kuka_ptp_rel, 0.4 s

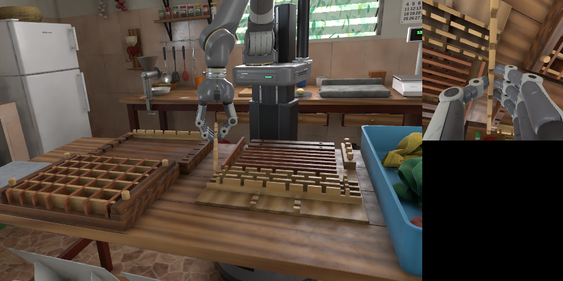R joints -34 39 -27 106 10 43 42, 594 101 145, 6 -6 -100, 54 -84 8, 4, tips 0 -18 175, 30 9 178, 0 10 178, -30 10 178. Torso joints 830. Base. Camera 1355 626 418, -78 -55 -30, -56 82 -6

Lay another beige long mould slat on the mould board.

PTP_REL {A1 0.55, A2 -0.79, A3 -9.75, A4 7.04, A5 5.59, A6 -0.81, A7 15.24}
GRIP(0.0)
